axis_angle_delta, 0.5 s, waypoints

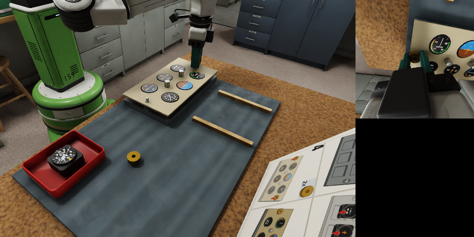R 749 -17 63, 0 0 -100, 28 -96 0, 29. Camera 1037 -670 421, -35 66 -66, 87 50 4

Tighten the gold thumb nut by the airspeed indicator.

position: 0.0 0.0 0.0; rotation: 0.01 0.00 1.00 8.0; gripper: 4.4
